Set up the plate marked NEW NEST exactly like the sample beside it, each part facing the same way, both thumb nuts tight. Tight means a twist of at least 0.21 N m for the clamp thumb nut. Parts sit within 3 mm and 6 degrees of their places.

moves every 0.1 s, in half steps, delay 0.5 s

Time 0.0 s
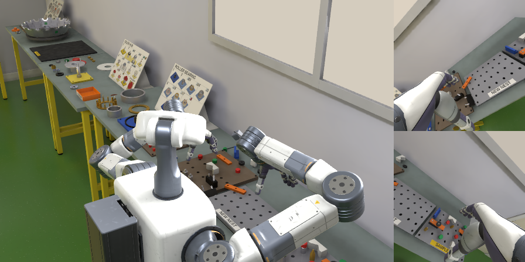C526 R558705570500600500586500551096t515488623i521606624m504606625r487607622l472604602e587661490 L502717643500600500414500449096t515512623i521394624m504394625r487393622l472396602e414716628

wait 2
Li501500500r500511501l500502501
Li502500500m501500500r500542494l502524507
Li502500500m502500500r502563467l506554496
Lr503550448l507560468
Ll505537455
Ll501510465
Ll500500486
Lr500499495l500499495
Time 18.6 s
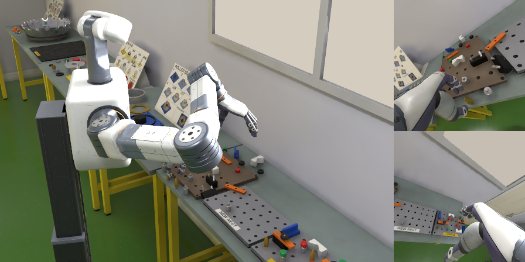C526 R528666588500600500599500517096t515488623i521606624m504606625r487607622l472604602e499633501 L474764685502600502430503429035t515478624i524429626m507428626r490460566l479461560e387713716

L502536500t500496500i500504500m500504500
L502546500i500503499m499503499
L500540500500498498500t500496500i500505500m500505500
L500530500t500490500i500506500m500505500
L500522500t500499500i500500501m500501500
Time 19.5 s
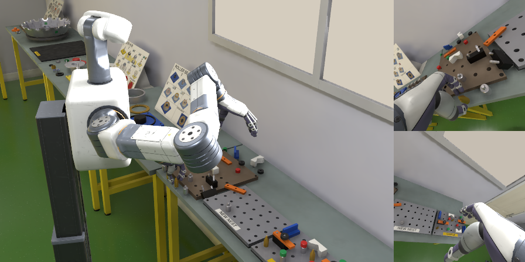C526 R528666588500600500599500517096t515488623i521606624m504606625r487607622l472604602e499633501 L474773685502600503431504428026t515474624i524433625m506433625r490460566l479461560e387715713

Li500501499m500501499
Lt501494499i499503499m500502499r500499498l500500498
Lt501492498i499503499m500503499r500500497l500500497
Lt501491498i499504499m500503499
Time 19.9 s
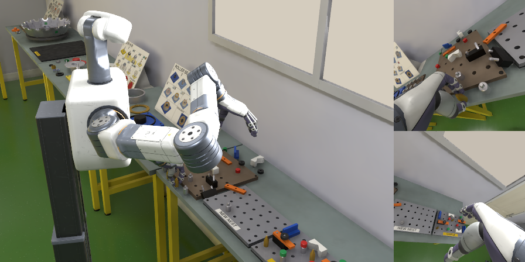C526 R528666588500600500599500517096t515488623i521606624m504606625r487607622l472604602e499633501 L474775685503600503431504428014t515468624i524439626m506439625r490460566l479461560e387716712

Lt501491497i500506498m499505498r500500497l501500497
Lt500491497r500500497
Lt500490497r500500497l500500498
L500494500m500505498r500500497l500500498
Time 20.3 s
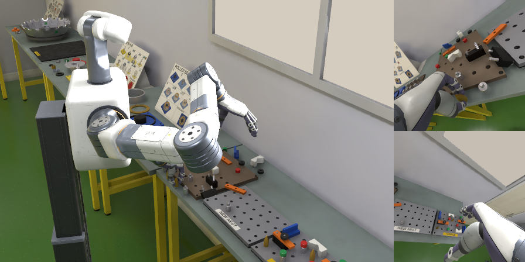C526 R528666588500600500599500517096t515488623i521606624m504606625r487607622l472604602e499633501 L474775685503600503431504428012t515467624i523440625m507440625r490460565l479461558e387716712

L500484500500502500500t501490497l500500498e506492510
L508466496500506500500r500499497l500499498
L520448486500512500500t501492498i498505499m500504499
L541442473500520500500
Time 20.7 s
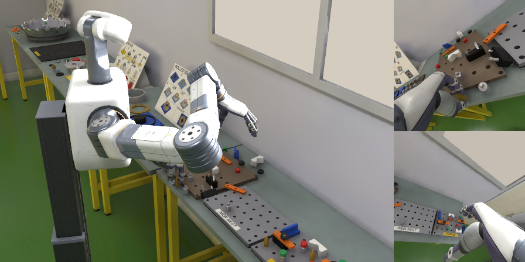C526 R528666588500600500599500517096t515488623i521606624m504606625r487607622l472604602e499633501 L474775685503600503431504428010t515466624i524440625m506441625r491460561l479461555e387716712

L563444457500524500500t502490497i498506498m500505498r499499499l500499499
L583454446500528500500t502489497i499507498r499499499
L591464440500528500500i499506498l500499499e590540476
L593476438500530500500t501490497m500504498r500499499l500499499e597536474
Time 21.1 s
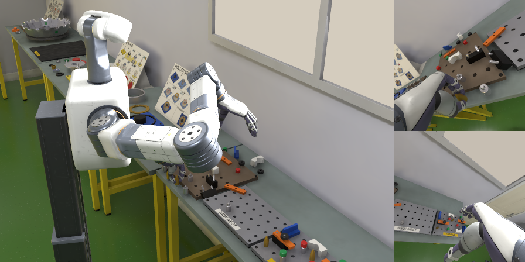C526 R528666588500600500599500517096t515488623i521606624m504606625r487607622l472604602e499633501 L475771685503600503429504429010t515465624i524440625m506441625r491460558l479460553e387715714

L593484438500528500500t501491497e595530470
L593494438500528498500i499505498r500498499e591526466
L595504438498528498500t501492498m500503499
L581522446498526498500t501491497
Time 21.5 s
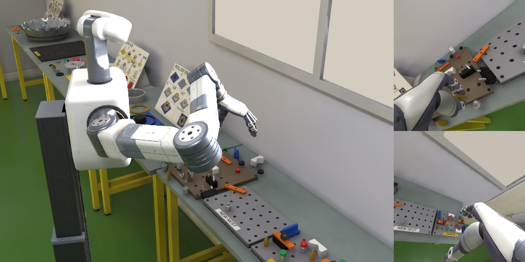C526 R528666588500600500599500517096t515488623i521606624m504606625r487607622l472604602e499633501 L490760675503600502417504444010t515466624i524441625m506441625r490458557l478459552e402721712

L561540459498524500500t501490497
L534546477500518500500
L514536490500510498500i499506498m500504498
L502522498
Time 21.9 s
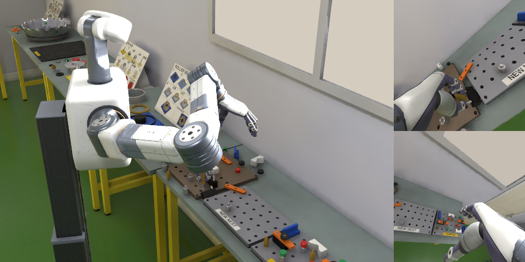C526 R528666588500600500599500517096t515488623i521606624m504606625r487607622l472604602e500633501 L508759663504600502408504460010t515466624i524441625m506441625r490457556l478458551e420726705

L498512500
hold
hold
hold
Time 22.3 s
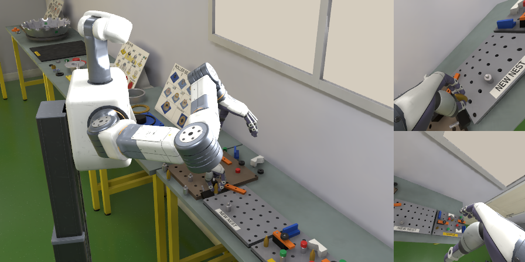C526 R528666588500600500599500517096t515488623i521606624m504606625r487607622l472604602e499633501 L516765657504600501404504472010t515466624i524440625m506441625r490457556l478458551e426727702

hold
hold
L498504502
L498510504500502498500
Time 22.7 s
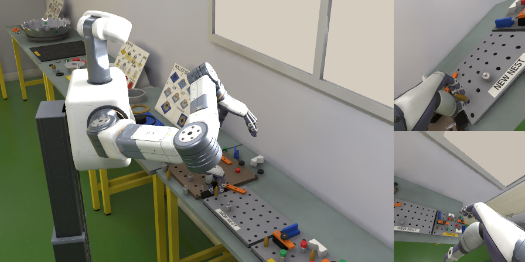C526 R528666588500600500599500517096t515488623i521606624m504606625r487607622l472604602e499633501 L516768657505600501404505472010t515466624i524441625m506441625r490457556l478458551e425727702

L498514504
L498512502
L500514500
L500516500
L500516500
L500512500
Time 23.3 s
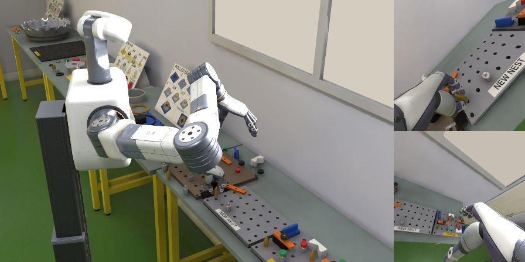C526 R528666588500600500599500517096t515488623i521606624m504606625r487607622l472604602e499633501 L516768657505600501404505472010t515466624i524441625m506441625r490457556l478458551e424727702

hold
hold
hold
Lt501492498i498505499m500503499
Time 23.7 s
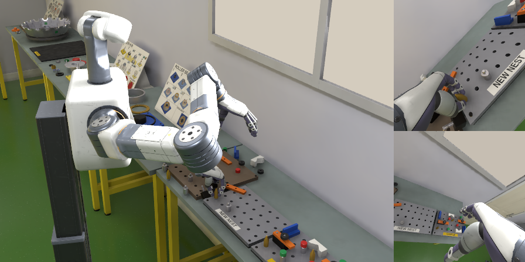C526 R528666588500600500599500517096t515488623i521606624m504606625r487607622l472604602e499633501 L516772658506600501404506473010t515466624i524441625m506441625r490457556l478458551e423728702

Lt500497500i499502500m500501500
Lt500501500i500499500m500499500
Lt500503500i501497500m500497500
Lt500505500i501495500m500495500
Lt500507500i500493500m500493500r500502504l500502504
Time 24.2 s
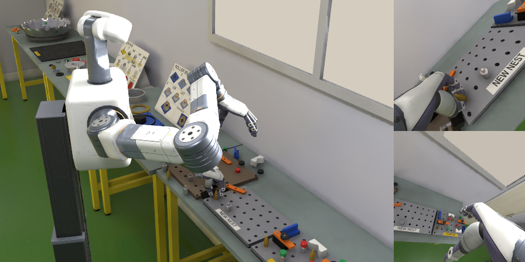C526 R528666588500600500599500517096t515488623i521606624m504606625r487607622l472604602e499633501 L516773658506600501404506473010t515466624i524441625m506441625r490457556l478458551e423728702

Lt500505500i499495500r500501503l500501503
Lr500502506l501502506
hold
L500492500r500500504l500500503
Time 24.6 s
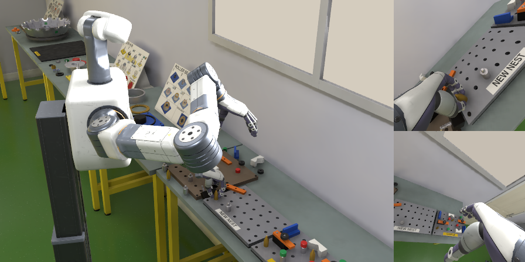C526 R528666588500600500599500517096t515488623i521606624m504606625r487607622l472604602e499633501 L516773658506600501404506473015t515468624i525438625m506438625r490457556l478458551e423728702

L498476498r500500502l500500502
L488458512500494500500t500506500i500494500m500494500r500500502l500500502e500492514
L471450535500482502500e484488524
L455454561500472502500r500500502
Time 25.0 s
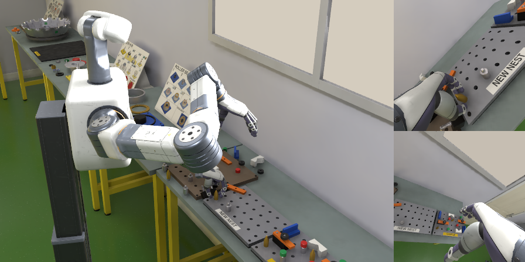C526 R528666588500600500599500517096t515488623i521606624m504606625r487607622l472604602e499633501 L516773658506600501404506473026t515474624i524432626m506432625r490459561l479461556e423728702

L443468575500468502500r500501501
L438480583500468502500r500501501
L438486585500466502500
L440490583500468502500e441472537
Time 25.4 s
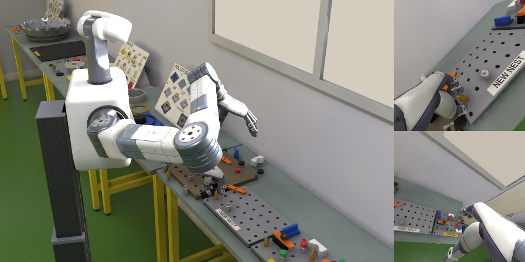C526 R528666588500600500599500517096t515488623i521606624m504606625r487607622l472604602e499633501 L515769658506600501404506472029t515475624i524431626m506431625r490459564l478461559e423727703

L438492583500468502500e441468537
L442500579500470502500e445468533
L451512569500472502500e450472521
L465522549500478502500e464482511
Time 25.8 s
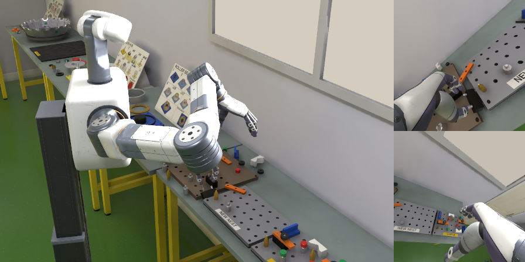C526 R527666588500600500599500517096t515488623i521606624m504606625r487607622l472604602e499633501 L504762673504600502413504451038t515480624i524426626m506426625r490460566l478461559e411723710

L482522526500486500500
L494518508
hold
L502504500
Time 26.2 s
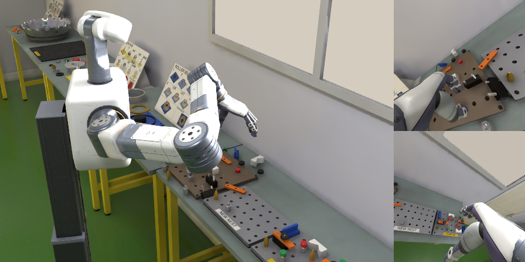C526 R528666588500600500599500517096t515488623i521606624m504606625r487607622l472604602e499633501 L493761689503600502425503434038t515480624i524426626m506426625r490460566l478461559e400717717

L500502500
hold
hold
hold
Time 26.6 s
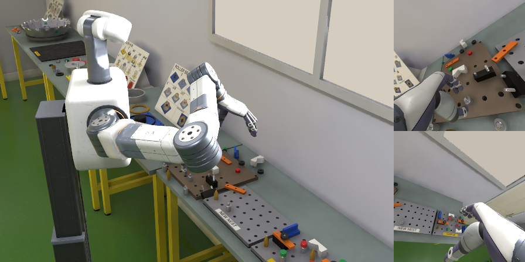C526 R527666588500600500599500517096t515488623i521606624m504606625r487607622l472604602e499633501 L489764694503600502430503428038t515480624i524426626m506426625r490460566l478461559e398716717

L500514500
L500528500502500502500t500497500i500504500m500504500
L500540500t501496500i500503500m500502500
L502538500500500500500t500496500i500505500m500504500
L500530500t500490500i500506500m500510500
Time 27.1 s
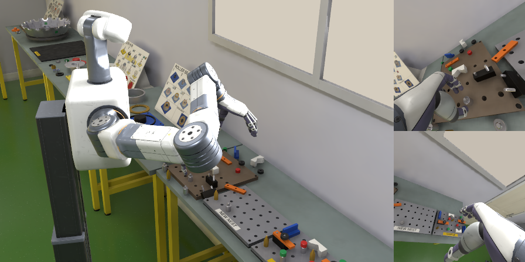C526 R528666588500600500599500517096t515488623i521606624m504606625r487607622l472604602e499633501 L489765693503600502430503428038t515480624i524426626m506426625r490460566l478461559e398716716

L500520500t500496500
L500510500t500496500i500506500m500505500
L500506500i500503500
Lt500496499i500502499m500502499
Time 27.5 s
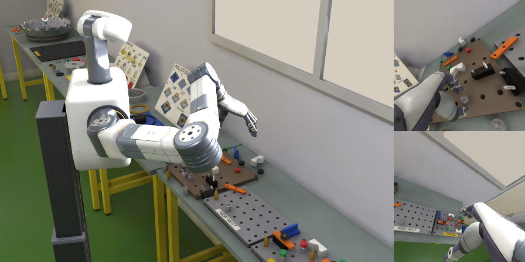C526 R528666588500600500599500517096t515488623i521606624m504606625r487607622l472604602e499633501 L489770693502600503430503428033t515477624i524429626m506429625r490460566l478461559e397718715

L500502500t501491497i499504498m500505498r500500497l501500497
Lt501490497
Li499504499r500500497
Lm500504499r500500497l501500498
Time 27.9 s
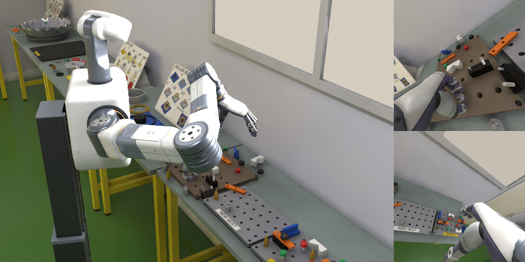C526 R528666588500600500599500517096t515488623i521606624m504606625r487607622l472604602e499633501 L489774694502600502430503428019t515471624i524436626m506437625r490460566l478461559e397718714

Ll500500498
Li500505499r500500497l500500498
Lt501491498m500505498r500500497l500500498
Ll500499498
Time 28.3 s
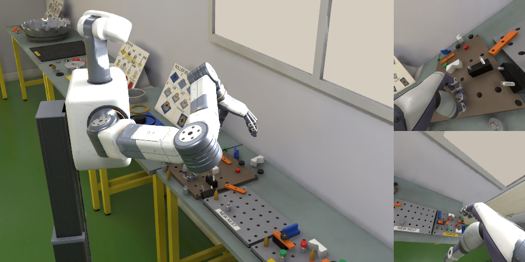C526 R528666588500600500599500517096t515488623i521606624m504606625r487607622l472604602e499633501 L489774693502600502430503428015t515468623i523437625m506439625r490460563l479461557e397718714

Lt501490498m500505498r500499498l500499498
Lt500489497i499505499
L500494500i499506499m500506498r500499498l500499499
L500484500r499499499l500499499
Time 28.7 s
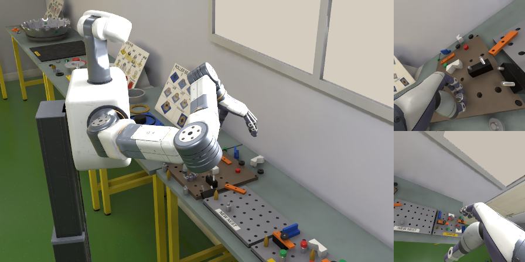C526 R528666588500600500599500517096t515488623i521606624m504606625r487607622l472604602e499633501 L489774694502600502430503428015t515468624i524438625m506439625r490460560l479461554e397718714

L506466496500502500500
L514448490500506500500t501490497i499505498m500505498r499499499l500499499e520494514
L534438475500512500500t501491498r500498499
L557444455500518500500t501492498i499504498
L579460440500520500500i499504499m500504498
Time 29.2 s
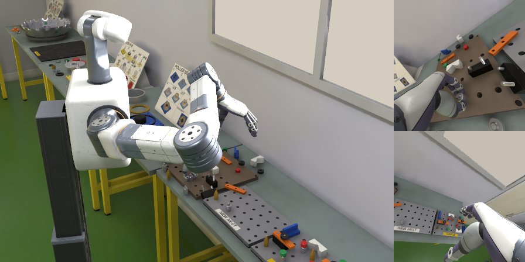C526 R528666588500600500599500517096t515488623i521606624m504606625r487607622l472604602e499633501 L489773693502600502430503428014t515468624i524438626m506439625r490459557l478459552e397718714

L589474432500522500500t501492498i499503499
L593484430500522500500
L591490428500522500500
L589496430500522500500e593516458
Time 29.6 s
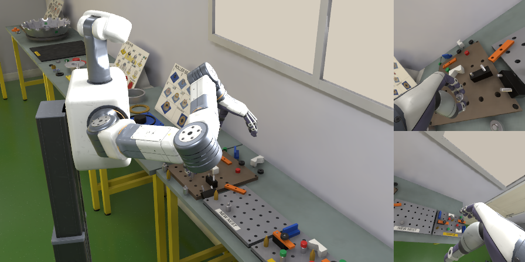C526 R527666588500600500599500517096t515488623i521606624m504606625r487607622l472604602e499633501 L493764691502600502427503432015t515468624i524438625m506439625r490457556l478458551e403719715

L591498430500522500500e591510458
L593500430500522500500t501491498i499505499e589504456
L591502430500522500500e585500452
L589506430500522498500m500505498e581496452
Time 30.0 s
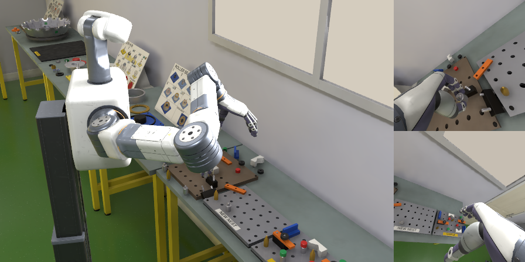C526 R528666588500600500599500517096t515488623i521606624m504606625r487607622l472604602e499633501 L510759678502600502418503443015t515469624i524438625m506439625r490457556l478458551e421725707

L589512432498520498500i499504499e577492451
L579524438498520498500t501492498m500504499
L563538451500518500500t501493498i499503499
L539542471500512500500t500494498m499503499l500500501
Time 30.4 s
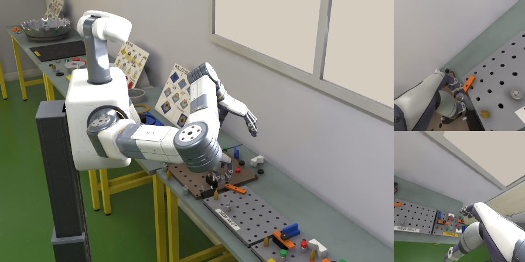C526 R528666588500600500599500517096t515488623i521606624m504606625r487607622l472604602e500633501 L528759664502600502410503456015t515468624i524438625m506439625r490457556l478458551e439726698

L518534486498506498500t500495498i500502499r500500501l501501501
L504520498i500503499r500501502l501501502
L498510502t500493498
L498504502500500500500t501489497i499505498m500505498
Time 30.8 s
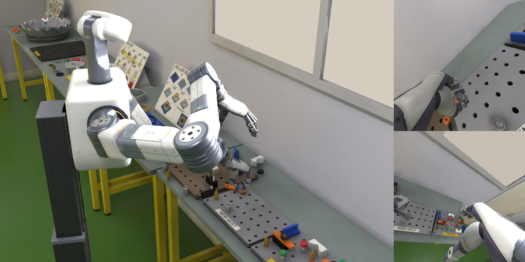C526 R528666588500600500599500517096t515488623i521606624m504606625r487607622l472604602e499633501 L544762652502600502405503468015t515469624i524438625m507439625r490457556l478458551e452725689

Lt501487496i499506498m500506497r500499499l500500499
Lr500499498
Li499507498l500499499
L500498500l500499499
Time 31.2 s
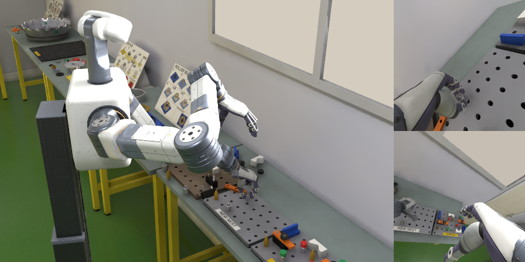C526 R528666588500600500599500517096t515488623i521606624m504606625r487607622l472604602e499633501 L548768649503600501404503472015t515469624i524438625m506439625r490458557l479459552e452725687

hold
L502502502
L502506502502500498500
L502510502
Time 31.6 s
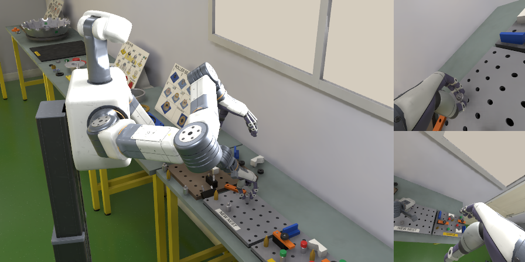C526 R528666588500600500599500517096t515488623i521606624m504606625r487607622l472604602e499633501 L548769649503600501404503472014t515468624i524438625m506440625r490457557l478459552e452725687

L500512500
L500514500
L498516500
L498514500
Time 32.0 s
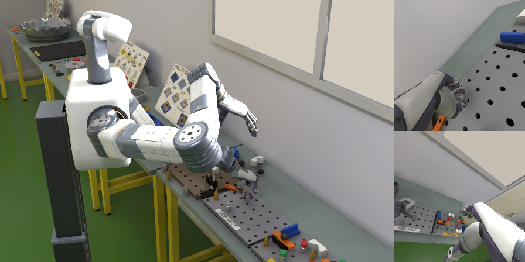C526 R528666588500600500599500517096t515488623i521606624m504606625r487607622l472604602e499633501 L548769649503600501404503472014t515468624i524438625m506440625r490457556l478458551e452725687

L500512500
L500508500
hold
hold
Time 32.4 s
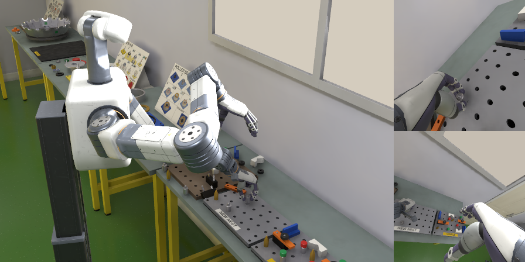C526 R528666588500600500599500517096t515488623i521606624m504606625r487607622l472604602e499633501 L548772649503600502404504473014t515468624i524438625m506440625r490457556l478458551e452725687

L500500500
hold
hold
Lt500494498i499503499m500503499
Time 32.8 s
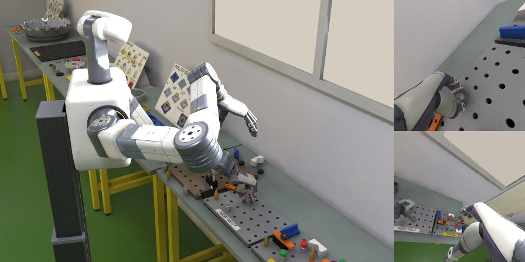C526 R528666588500600500599500517096t515488623i521606624m504606625r487607622l472604602e499633501 L548773649503600502404504472014t515468624i524438625m506440625r490457556l478458551e452726686

L500498500500502500500t500499500i500500501m500501500
Lt500502500i500498500m500498500
Lt500504500i500496500m500496500
Lt500506500i500494499m500492500r500501502l500501501
Lt500506500i500494500m500492500r500500504l501502505
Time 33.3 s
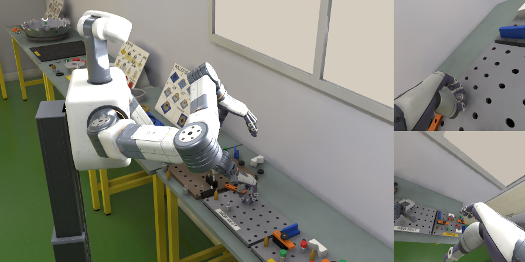C526 R528666588500600500599500517096t515488623i521606624m504606625r487607622l472604602e499633501 L548773649503600502404504472014t515468624i524438625m506440625r490457556l478458551e452726686

Lt500503500r500501504l500501503
Lm501498500r500503504l501501505
L500492502r500502504l500501504
L500478506r500502503
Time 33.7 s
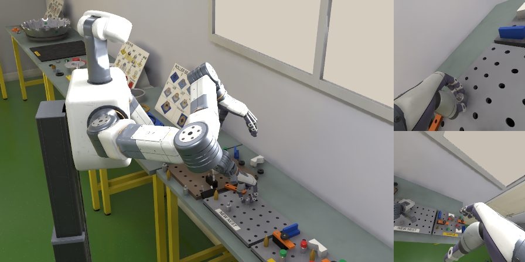C526 R528666588500600500599500517096t515488623i521606624m504606625r487607622l472604602e499633501 L548773649503600502404504473019t515471624i524436625m506438625r490457556l478458551e452725687

L497464528t500505500i499496500m500496500r500500502l500501502
L495460560r500500502
L492464592498500502500l501500501e483482568
L490476610r500500502e476476578
